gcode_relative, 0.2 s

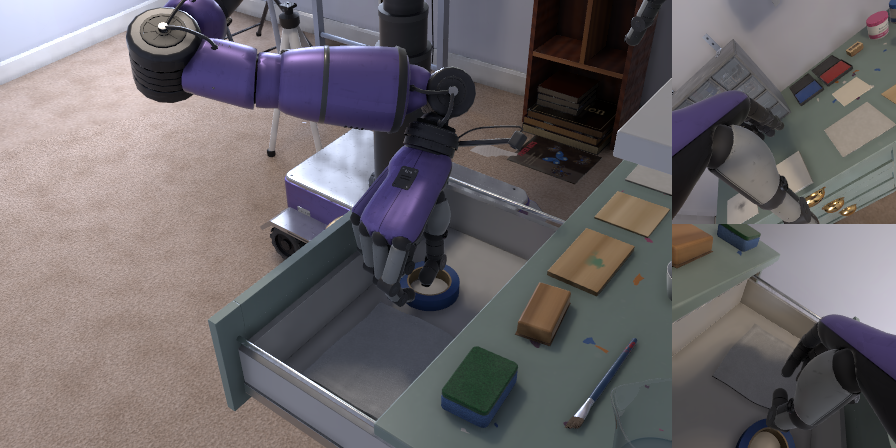R 566 -720 88, 11 -5 -99, -1 -100 5, 11, tips 29 55 195, 30 109 198, 11 76 130, -17 71 115, -38 68 104. L 752 -136 356, 0 0 -100, -100 0 0, 168, tips 26 19 216, 37 -182 218, 7 -183 219, -22 -184 213, -49 -181 180. Camera 1124 -1505 979, -54 58 -61, 76 65 -6

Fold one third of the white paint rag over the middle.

T1 G91 G1 X2.7 Y6.2 Z-7.4 A0.2 B1.6 C-0.4 S11.3
